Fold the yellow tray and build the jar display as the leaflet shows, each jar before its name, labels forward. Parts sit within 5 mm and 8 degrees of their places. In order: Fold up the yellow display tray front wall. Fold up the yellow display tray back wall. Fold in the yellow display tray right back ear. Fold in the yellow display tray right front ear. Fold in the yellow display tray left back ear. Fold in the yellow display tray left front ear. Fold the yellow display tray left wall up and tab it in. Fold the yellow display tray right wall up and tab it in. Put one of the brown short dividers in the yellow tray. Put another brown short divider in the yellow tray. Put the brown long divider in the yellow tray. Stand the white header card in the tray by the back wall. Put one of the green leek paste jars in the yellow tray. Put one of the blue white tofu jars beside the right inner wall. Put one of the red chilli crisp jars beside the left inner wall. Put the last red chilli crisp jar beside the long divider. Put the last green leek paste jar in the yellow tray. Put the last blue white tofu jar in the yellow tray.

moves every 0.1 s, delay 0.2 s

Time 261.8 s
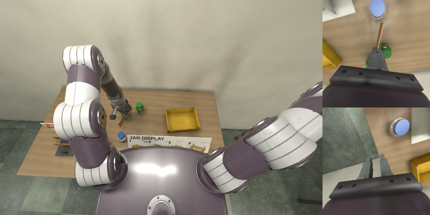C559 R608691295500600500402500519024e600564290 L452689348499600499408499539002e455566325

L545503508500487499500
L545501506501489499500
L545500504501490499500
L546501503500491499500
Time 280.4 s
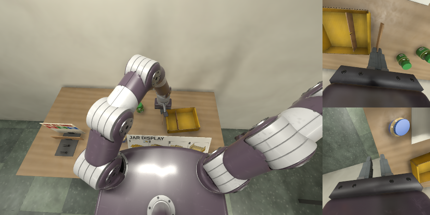C559 R608690295500600500402500519024e600563290 L511693352499600500400499502002e493575322

L554505496500494499500
L552507497500495499500
L547510501500497499500
L541512504
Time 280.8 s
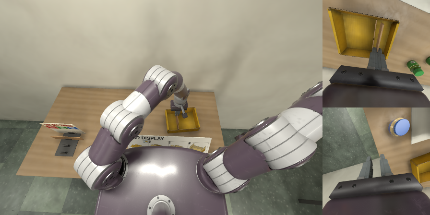C559 R608690295500600500402500519024e600563290 L534695351499600500400499492002e505583318

L530511503
L520509501
L510511500501500499500
L503514499
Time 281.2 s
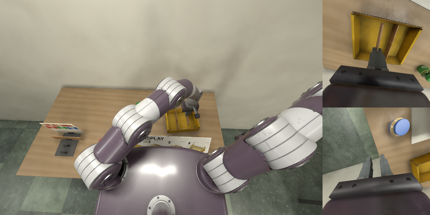C560 R607690295500600500402500519024e599563290 L547700352499600499400499491002e511594317

L499519498501500499500
L499522499
L499522499
L499519499
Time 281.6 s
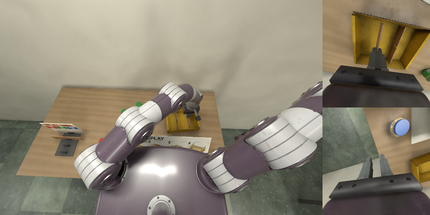C559 R607690295500600500402500519024e600563290 L548708352499600500400499491002e512602317

L498514499
L498509498
L498504498
hold
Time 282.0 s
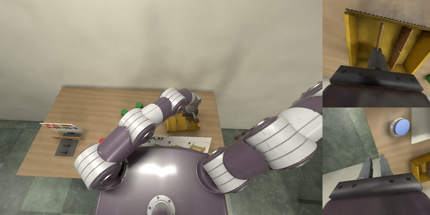C559 R607690295500600500402500519024e600563290 L548715352500600500400500491002e513608317

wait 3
L498499499
hold
L498499499
hold
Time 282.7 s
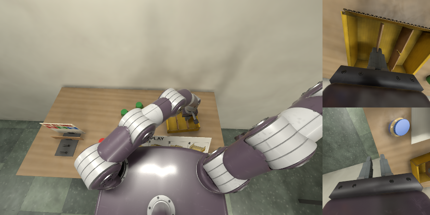C559 R607690295500600500402500519024e600563290 L548715352500600501400500491002e513608317

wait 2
L499500499
L499502499
L500504499
L500504499
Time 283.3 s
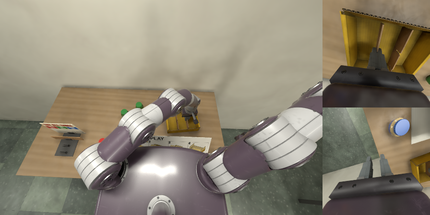C559 R607690295500600500402500519024e600563290 L547716352500600501400500491002e512608317

L499503498
L499502498
L500502499
L500501499
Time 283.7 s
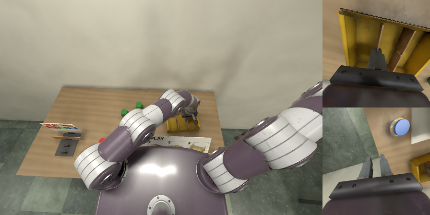C559 R607690295500600500402500519024e600563290 L548718351500600500400500491002e513610317

L500500499
L499500499
L499501500
hold
